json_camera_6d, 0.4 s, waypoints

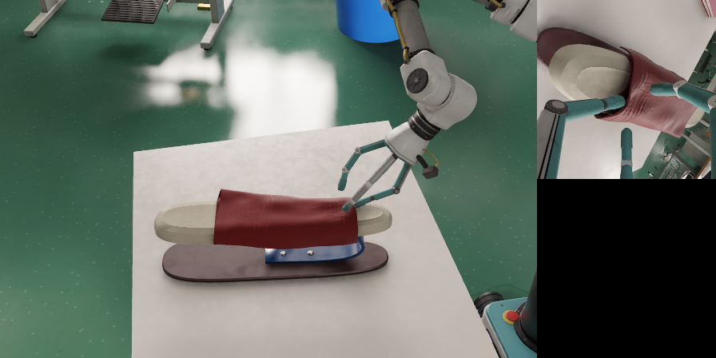R 174 45 1425, -58 68 45, -82 -46 -35, 47, tips 0 -9 199, 35 20 199, -35 20 199. Base. Camera 1142, -5 -75 -66
{"arm": {"position": [0.174, 0.045, 1.425], "rotation": [0.037, 0.570, -0.821, -0.817, -0.456, -0.353], "gripper": 0.047, "thumb": [0.000, -0.009, 0.199], "index": [0.035, 0.020, 0.199], "middle": [-0.035, 0.020, 0.199]}, "base": [0.000, 0.000, 0.000]}

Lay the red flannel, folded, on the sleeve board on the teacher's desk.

{"arm": {"position": [0.195, 0.045, 1.422], "rotation": [0.037, 0.571, -0.820, -0.816, -0.457, -0.355], "gripper": 0.047, "thumb": [0.000, -0.008, 0.199], "index": [0.035, 0.020, 0.199], "middle": [-0.035, 0.020, 0.199]}, "base": [0.000, 0.000, 0.000]}
